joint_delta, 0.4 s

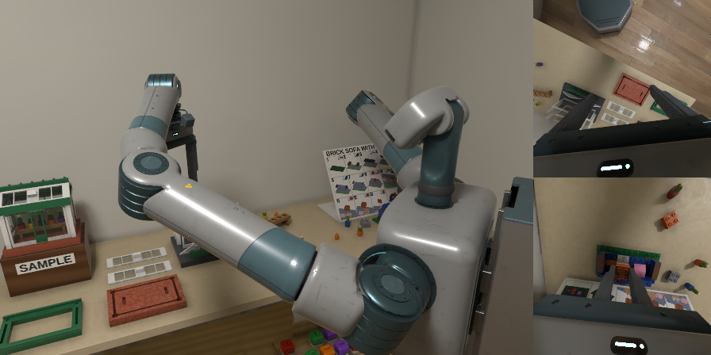R joints 118 32 106 89 -118 -61 -77, 307 -788 888, 0 1 -100, 54 84 1, 30. L joints 112 16 -83 67 105 -110 56, 668 82 1164, 0 0 -100, 0 100 0, 128. Torso joints 627. Base. Camera -84 763 1561, 53 -77 -35, -83 -55 -2

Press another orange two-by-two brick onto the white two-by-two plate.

R492503508495505504502470 B500500500
